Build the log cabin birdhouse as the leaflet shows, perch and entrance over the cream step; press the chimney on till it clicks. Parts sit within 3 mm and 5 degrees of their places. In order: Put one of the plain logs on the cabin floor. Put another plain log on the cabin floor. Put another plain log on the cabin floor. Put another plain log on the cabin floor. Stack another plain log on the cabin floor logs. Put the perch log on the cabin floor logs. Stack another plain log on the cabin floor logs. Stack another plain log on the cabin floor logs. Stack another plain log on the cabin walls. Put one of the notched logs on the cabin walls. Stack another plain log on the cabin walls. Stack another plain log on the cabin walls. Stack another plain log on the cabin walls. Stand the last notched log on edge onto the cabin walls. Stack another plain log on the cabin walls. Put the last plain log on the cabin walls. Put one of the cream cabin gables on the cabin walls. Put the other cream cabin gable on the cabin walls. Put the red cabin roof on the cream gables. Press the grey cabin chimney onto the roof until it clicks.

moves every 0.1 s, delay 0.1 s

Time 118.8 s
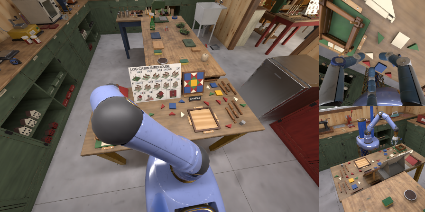C555 R444654333497600497599503514040t500472646i524514647m476514646e478547275 E492555

R561506515
R561507515501500499500
R562507515
R562506515e514496515
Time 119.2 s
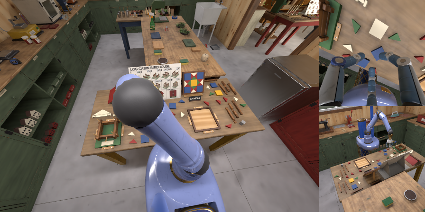C555 R471657339497600497599503514040t500472646i524514646m476514646e488541281 E492555

R561506515e513498517
R560506514500500498500
R561506515
R562506515501500499500
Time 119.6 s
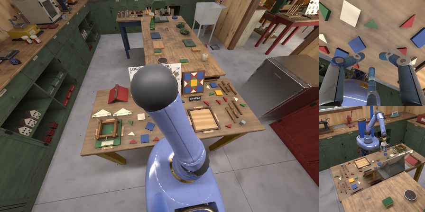C555 R497660345498600497599503514040t500472646i524514646m476514646e496539290 E492555

R562506515
R561506515
R561507515
R562506514
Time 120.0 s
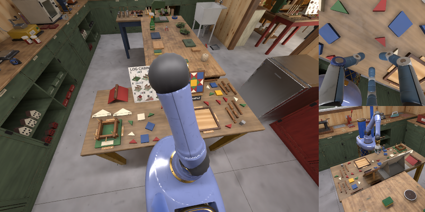C555 R524662351498600498599503514040t500472646i524514646m476514646e504540301 E492555

R561506514501500498500
R561506514
R561506514
R561506514e527517529
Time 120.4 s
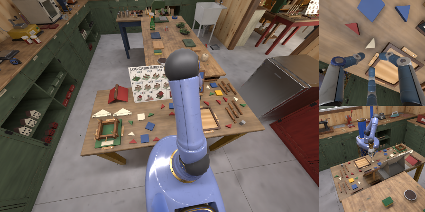C555 R551665358499600498599501514040t500472646i524514646m476514646e515545315 E492555

R561506514e529519527
R561506514e533521525
R561506514501501499500
R561506514
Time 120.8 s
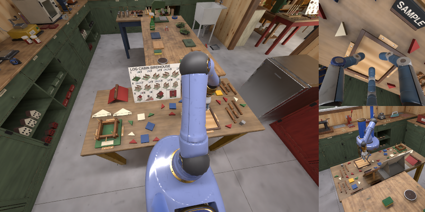C555 R577668364499600498599502514040t500472646i524514646m476514646e528554327 E492555

R561506514
R560506514
R560506515502500499500
R559506515
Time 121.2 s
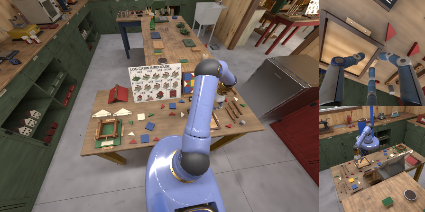C555 R604671370499600498599501514040t500472646i524514646m476514646e546565335 E492555

R556505513
R545504511
R532503508
R517502505
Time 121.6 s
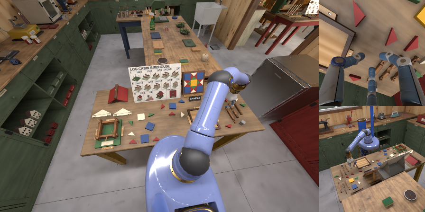C555 R627673375499600499599501514040t500472646i524514646m476514646e564580337 E492555

hold
hold
hold
hold
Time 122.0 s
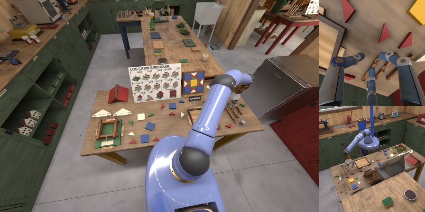C555 R632674376499600500599501514040t500472646i524514646m476514646e568583336 E492555

hold
B502499500
B506494500
R500500501 B513486500
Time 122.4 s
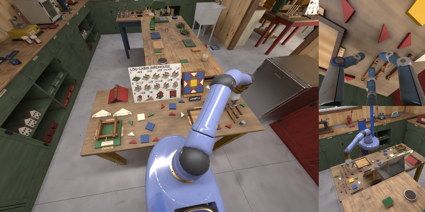C555 R632674377500600500599500514040t500472646i524514646m476514646e567583336 E492555

B521479500
B527473501
B532468501
B537463500
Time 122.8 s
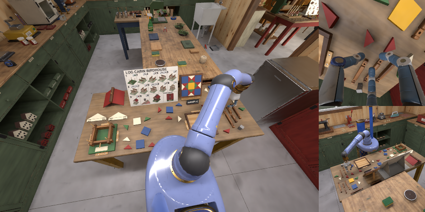C555 R632674377500600500599500514040t500472646i524514646m476514646e566583334 E492555

B541459500
B542458501
B542458501
B541458500
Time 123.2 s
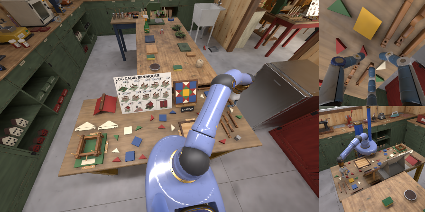C555 R632674377500600500599500514040t500472646i524514646m476514646e565583334 E492555

B539460500
B536464500
B531469501
B525475501
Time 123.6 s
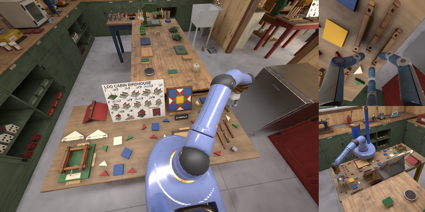C555 R632674377500600500599500514040t500472646i524514646m476514646e566583334 E492555

B519481500
B512488500
hold
hold
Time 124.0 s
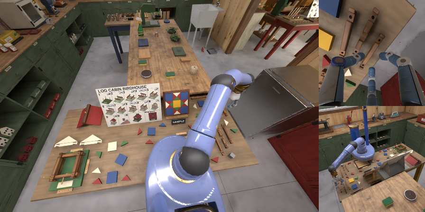C555 R632674376500600500599500514040t500472646i524514646m476514646e567583336 E492555

hold
hold
hold
hold
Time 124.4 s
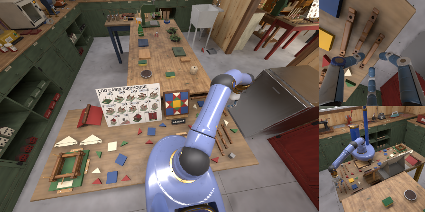C555 R632674377500600500599500514040t500472646i524514646m476514646e567583336 E492555

R502511497500501500500
R505522495
R505524496500501500500
R502521498
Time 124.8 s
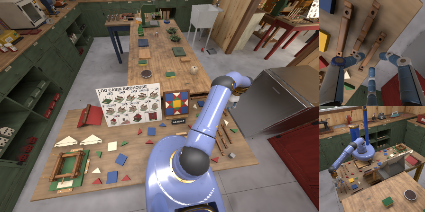C555 R633680375500600500599500513040t500472646i524514646m476514646e569585337 E492555

R500517499
R500515499
R501509500
R500503500
